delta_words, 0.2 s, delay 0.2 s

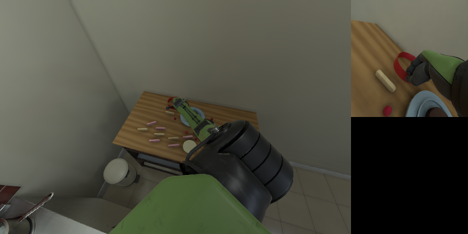R 0 748 629, -2 99 14, -8 -14 99, 0, tips 15 41 123, 23 54 126, 6 53 125, -10 42 57. Base. Camera 1689, 0 82 58, 100 0 0

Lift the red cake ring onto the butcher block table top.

R left 2 down 29 away 4 tipnear 2 ccw 1 tipright 1t503524489i497485494m499488493r500500500 B500500500
